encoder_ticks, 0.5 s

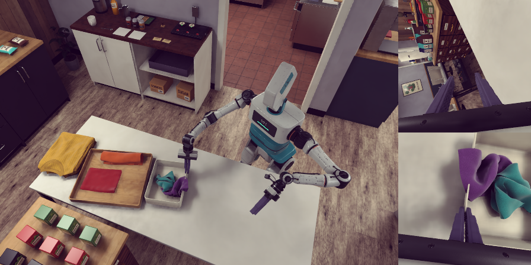R joints 58 22 -41 66 54 -85 -19, 648 -172 67, 27 26 -93, 69 -72 0, 4. L joints 99 83 -97 124 44 -52 -30, 569 369 266, 87 2 -50, -50 -1 -87, 51. Torso joints 354. Base. Camera 1187 698 1721, -38 -51 -77, -80 60 -1
2710,2300,1586,2799,2664,1080,1834,4,3180,2992,947,3463,2544,1462,1708,51,354,0,0,2048

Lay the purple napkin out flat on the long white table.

2718,2225,1558,2798,2606,1085,1945,0,3180,2992,947,3462,2545,1463,1708,51,354,0,0,2048
